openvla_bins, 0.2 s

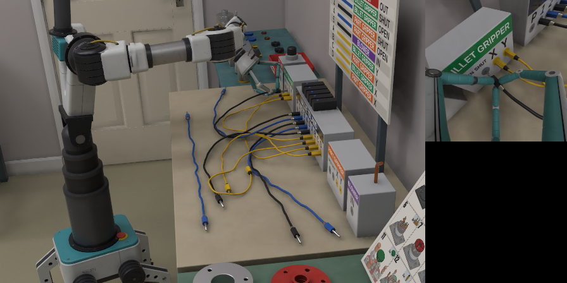R 251 -171 2184, 72 69 0, -69 72 -6, 12, tips 0 -11 167, 12 6 166, -12 6 166. Base. Camera 877, -6 -89 -45

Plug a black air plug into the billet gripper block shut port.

132 126 128 127 126 120 0 128 128 127 128 128 128 128 128 128 128 128 128
